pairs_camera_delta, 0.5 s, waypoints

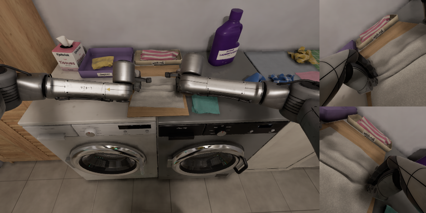R 98 -87 774, 0 68 74, 0 -74 68, 0, tips 18 45 132, 24 62 134, 6 62 134, -11 62 131. L -110 -86 776, 0 59 81, 1 81 -59, 0, tips 18 -48 131, 24 -62 134, 7 -63 134, -11 -61 131. Base. Head 0 49. Camera 548, 0 -66 -75

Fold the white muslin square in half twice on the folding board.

R: position x=+0 y=+4 z=-1 rotation rx=-4.1 ry=+0.0 rz=+0.0 grip=+22 thumb thumb_x=-2 thumb_y=-13 thumb_z=+2 index index_x=+1 index_y=+11 index_z=+2 middle middle_x=+1 middle_y=+10 middle_z=+2 ring ring_x=+0 ring_y=+7 ring_z=+0 | L: position x=+0 y=+4 z=+3 rotation rx=-0.4 ry=-0.1 rz=+0.1 thumb thumb_x=+0 thumb_y=-10 thumb_z=-4 index index_x=-1 index_y=+8 index_z=-2 middle middle_x=+0 middle_y=+4 middle_z=-1 ring ring_x=+0 ring_y=-1 ring_z=+0 | base forward=+0 left=+0 turn_left=+0.0
